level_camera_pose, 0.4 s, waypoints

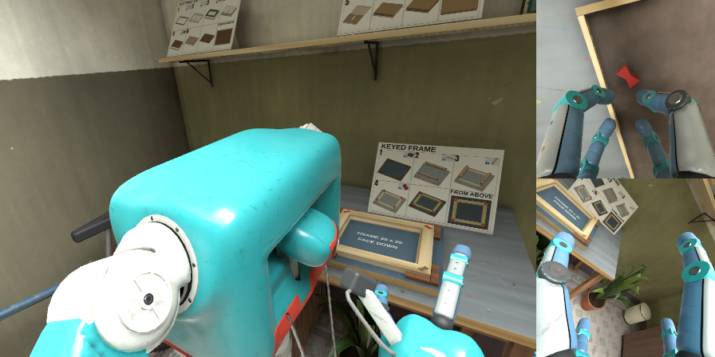R 172 265 213, 65 24 72, 76 -7 -65, 126, tips 0 -73 123, 72 0 123, 0 72 123, -72 0 123. L 5 571 1062, 1 100 -1, -100 1 -4, 36, tips 0 24 123, 25 0 123, 0 -25 123, -25 0 123. Base. Camera 620, -3 39 92, 100 8 0
R543566303565524572576493435126t500500500i500500500m500500500r500500500 L501643515501600499400501496036t500500500i500500500m500500500r500500500 B500500500

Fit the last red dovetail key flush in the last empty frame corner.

L497648511500600500400500499036
